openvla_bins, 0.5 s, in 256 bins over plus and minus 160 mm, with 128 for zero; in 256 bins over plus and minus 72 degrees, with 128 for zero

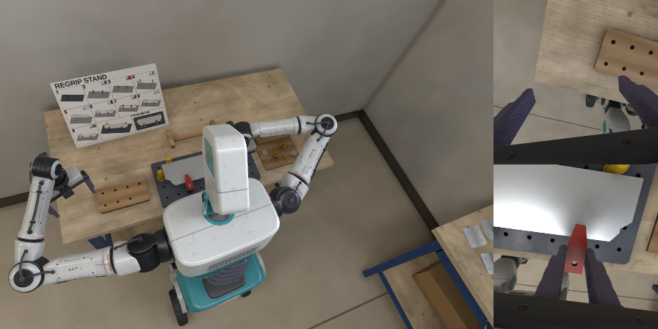R -53 5 1399, -15 47 87, 92 -25 29, 27. L -613 131 1161, -15 47 87, 70 -57 43, 128. Base. Camera 1328, 15 -48 -87

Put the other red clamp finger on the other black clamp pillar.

125 135 139 128 128 128 0 128 128 128 128 128 128 255 128 128 128
